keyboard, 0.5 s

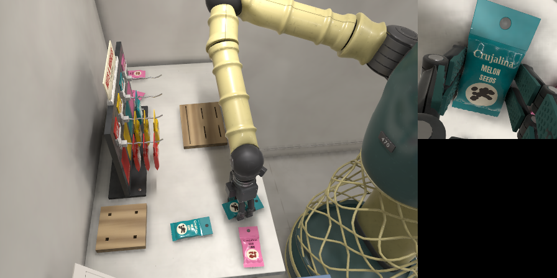R 102 932 541, 0 100 0, 36 0 -93, 58. Base. Camera 951, 0 75 66, 100 0 0

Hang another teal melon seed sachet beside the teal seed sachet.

> x13
